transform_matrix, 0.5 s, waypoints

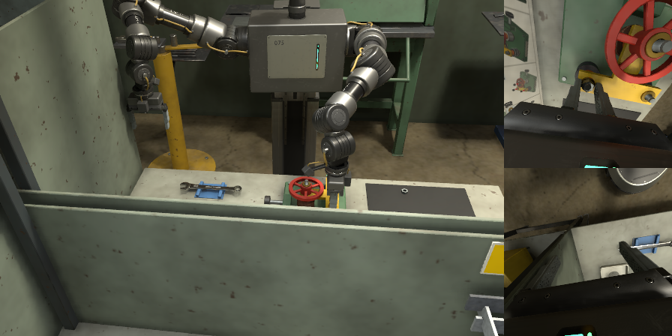R 362 -520 204, 0 0 -100, 0 100 0, 110. L 660 113 113, 0 0 -100, -100 6 0, 25. Camera 1691 -22 1019, -80 -8 -60, -7 100 -4
right matrix: -1.000 0.000 0.000 0.362 0.000 1.000 0.001 -0.520 0.000 0.001 -1.000 0.204; gripper: 0.110
left matrix: -0.058 -0.998 -0.001 0.660 -0.998 0.058 0.001 0.113 0.000 0.001 -1.000 0.113; gripper: 0.025

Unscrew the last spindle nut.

right matrix: -1.000 0.001 0.000 0.362 0.001 1.000 0.000 -0.520 0.000 0.000 -1.000 0.204
left matrix: 0.240 -0.971 0.000 0.660 -0.971 -0.240 0.001 0.113 -0.001 0.000 -1.000 0.113; gripper: 0.000
